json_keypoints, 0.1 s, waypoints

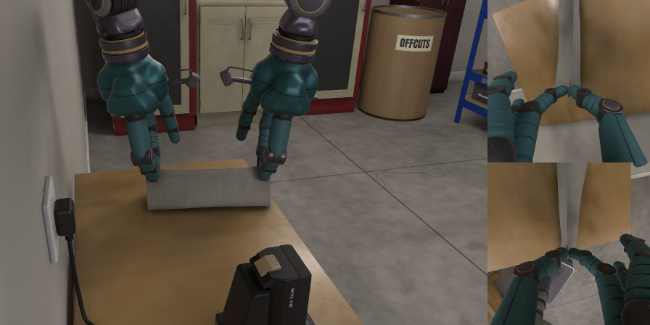R 641 140 962, 18 -2 -98, 54 -83 11, 0, tips 0 -17 233, 37 128 230, 0 11 236, -37 128 230. L 840 257 953, -7 -16 -99, -52 85 -10, 0, tips 0 15 232, 37 -129 231, 0 -13 236, -37 -128 230. Camera 271 975 1389, 41 -81 -42, -88 -46 4
{"right": {"points": [620.2, 141.5, 1079.8, 635.8, 147.9, 960.5, 646.6, 131.2, 962.7], "thumb": [0.0, -17.4, 233.1], "index": [36.8, 127.8, 230.1], "middle": [0.0, 10.7, 235.5], "ring": [-36.8, 128.4, 230.1]}, "left": {"points": [849.1, 275.6, 1070.9, 835.2, 265.4, 951.8, 845.5, 248.4, 953.7], "thumb": [0.0, 14.9, 232.3], "index": [36.8, -128.7, 230.6], "middle": [0.0, -13.0, 236.0], "ring": [-36.8, -128.5, 230.4]}}

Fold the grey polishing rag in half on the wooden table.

{"right": {"points": [614.9, 149.0, 1075.0, 630.2, 155.9, 955.8, 641.2, 138.9, 957.9], "thumb": [0.0, -8.4, 229.6], "index": [36.9, 128.1, 229.8], "middle": [0.0, -0.4, 231.5], "ring": [-36.9, 128.3, 230.2]}, "left": {"points": [845.8, 281.4, 1065.9, 831.1, 272.3, 946.7, 841.4, 255.3, 948.4], "thumb": [0.0, 8.7, 230.4], "index": [36.9, -128.5, 230.7], "middle": [0.0, -1.9, 231.1], "ring": [-36.9, -128.4, 230.5]}}
